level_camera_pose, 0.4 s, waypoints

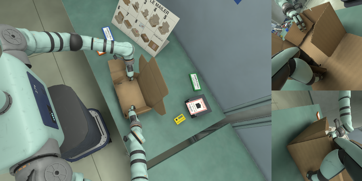R 110 935 182, 31 87 38, -38 -25 89, 36, tips 8 15 103, 21 60 105, 3 67 104. L 76 953 423, 8 100 1, -27 1 96, 0, tips 7 -31 104, 15 -39 104, 3 -44 106. Base. Camera 971, 12 94 33, 99 -12 0
R528734295531587538462475589036t500500500i500500500m500500500 L519738356508600501473501596000t500500500i500500500m500500500 B500500500

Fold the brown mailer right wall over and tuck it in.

R528734295530587538460475588040i497510498m500499500 L519738356508600502473500596000t505489496i501510495m500506497
